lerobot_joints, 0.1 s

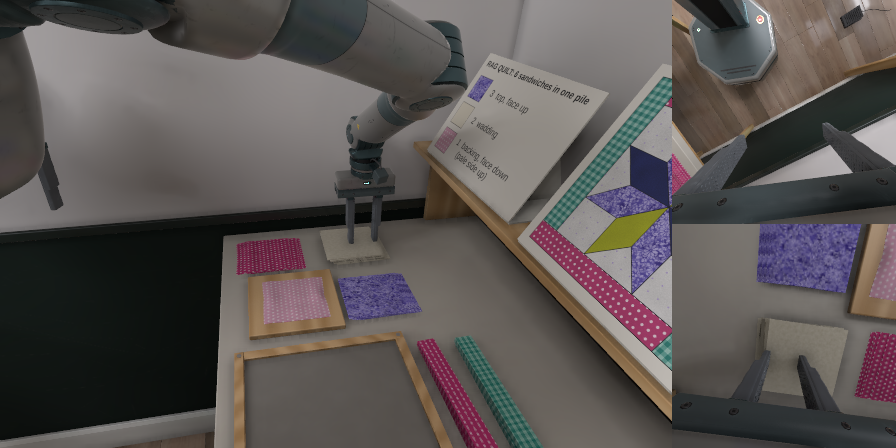R joints 69 35 -106 59 -92 57 -172, 680 -368 31, 0 -1 -100, -32 95 -1, 46. L joints 25 43 -34 127 55 -114 54, 443 276 193, 0 0 -100, 0 100 0, 128. Torso joints 863. Base. Camera -222 -438 598, 85 13 -51, 15 -99 1
{"right_j1.pos": 68.7, "right_j2.pos": 35.5, "right_j3.pos": -106.1, "right_j4.pos": 59.2, "right_j5.pos": -91.9, "right_j6.pos": 56.7, "right_j7.pos": -171.7, "right_grip.pos": 36, "left_j1.pos": 25.0, "left_j2.pos": 42.7, "left_j3.pos": -34.2, "left_j4.pos": 127.5, "left_j5.pos": 54.7, "left_j6.pos": -114.0, "left_j7.pos": 54.2, "left_grip.pos": 100, "t1.pos": 863.3, "forward.pos": 0.0, "left.pos": 0.0, "turn_left.pos": 0.0}

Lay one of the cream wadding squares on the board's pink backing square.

{"right_j1.pos": 68.7, "right_j2.pos": 35.4, "right_j3.pos": -106.1, "right_j4.pos": 59.2, "right_j5.pos": -91.9, "right_j6.pos": 56.7, "right_j7.pos": -171.7, "right_grip.pos": 30, "left_j1.pos": 25.0, "left_j2.pos": 42.7, "left_j3.pos": -34.2, "left_j4.pos": 127.5, "left_j5.pos": 54.7, "left_j6.pos": -114.0, "left_j7.pos": 54.2, "left_grip.pos": 100, "t1.pos": 863.3, "forward.pos": 0.0, "left.pos": 0.0, "turn_left.pos": 0.0}
